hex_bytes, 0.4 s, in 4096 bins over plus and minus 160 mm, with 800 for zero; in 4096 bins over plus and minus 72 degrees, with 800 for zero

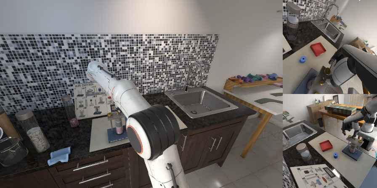R -96 421 607, -1 100 -2, 92 1 39, 31, tips 22 30 177, 21 104 178, 9 62 105, -14 57 94, -31 55 85. Camera 618, 0 46 89, 100 0 0

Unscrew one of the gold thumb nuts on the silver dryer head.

8047FF8007FA7FD6EFB628057ED802800800800800800800800800800800800800
